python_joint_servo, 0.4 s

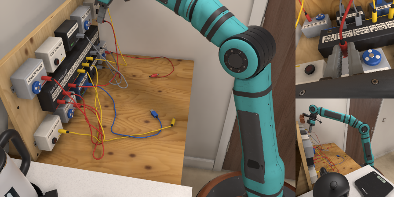R joints 54 15 65 11 84 -33, 555 -619 279, 31 -11 -95, 36 93 1, 12. Camera 555 428 738, -13 -75 -65, -98 18 -1
arm.servo_j([0.950, 0.258, 1.136, 0.187, 1.470, -0.574])
arm.gripper.move(0.012)

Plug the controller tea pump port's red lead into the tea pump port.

arm.servo_j([0.946, 0.266, 1.124, 0.188, 1.472, -0.569])
arm.gripper.move(0.000)
